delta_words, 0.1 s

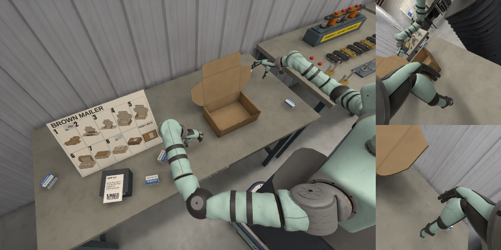R 411 783 910, -34 94 5, -72 -29 63, 78, tips 13 -6 104, 17 85 105, 4 85 105. L 12 784 430, 2 100 2, -89 3 -46, 55, tips 13 -5 105, 17 -73 105, 3 -73 105. Base. Camera 896, -1 83 56, 100 2 0

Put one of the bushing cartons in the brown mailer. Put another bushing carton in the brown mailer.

R left 4 down 1 away 25 tipnear 1 cw 14 tipleft 3 close 1t500500500m500500500 L left 17 up 2 near 28 tipnear 1 close 1t500500500i500500500m500500500 B500500500
